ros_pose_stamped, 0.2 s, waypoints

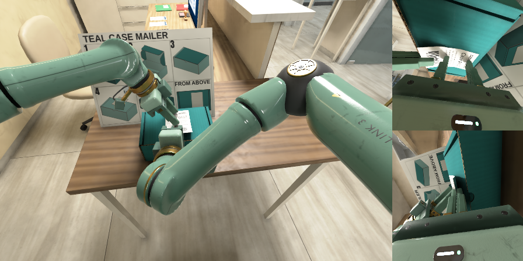R 520 -7 95, 92 -17 -35, -36 -1 -93, 0. L 586 3 98, 2 -48 -88, 100 1 2, 40. Base. Head -8 48. Camera 192 -11 461, 66 -9 -74, -14 -99 0
right_pose: {position: {x: 0.5205, y: -0.0072, z: 0.0945}, orientation: {x: -0.550, y: 0.612, z: -0.449, w: 0.349}}
right_gripper: {position: 0.0000}
left_pose: {position: {x: 0.5858, y: 0.0027, z: 0.0979}, orientation: {x: 0.685, y: 0.686, z: -0.167, w: 0.180}}
left_gripper: {position: 0.0401}
base: {forward: 0.0000, left: 0.0000, turn_left: 0.000}
head: {pan: -0.138, tilt: 0.838}

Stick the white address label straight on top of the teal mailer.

right_pose: {position: {x: 0.5203, y: -0.0059, z: 0.1002}, orientation: {x: -0.547, y: 0.609, z: -0.451, w: 0.357}}
left_pose: {position: {x: 0.5863, y: 0.0026, z: 0.0891}, orientation: {x: 0.685, y: 0.687, z: -0.159, w: 0.183}}
left_gripper: {position: 0.0398}
base: {forward: -0.0001, left: -0.0001, turn_left: 0.000}
head: {pan: -0.135, tilt: 0.838}
